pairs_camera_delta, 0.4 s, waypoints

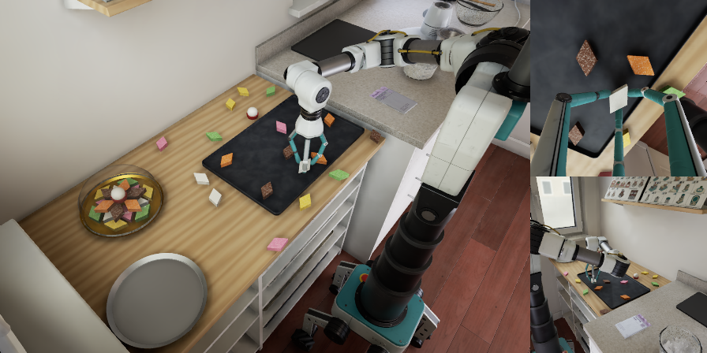R 131 -41 1214, 0 67 74, 78 47 -42, 36, tips 0 -24 199, 21 12 199, -22 13 199. Base. Camera 915, 0 -67 -74

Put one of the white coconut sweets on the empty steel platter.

position x=+45 y=-149 z=+57 rotation rx=+0.0 ry=+0.1 rz=-0.1 grip=-15 thumb thumb_x=+0 thumb_y=+6 thumb_z=-1 index index_x=-8 index_y=-5 index_z=-2 middle middle_x=+7 middle_y=-7 middle_z=-2
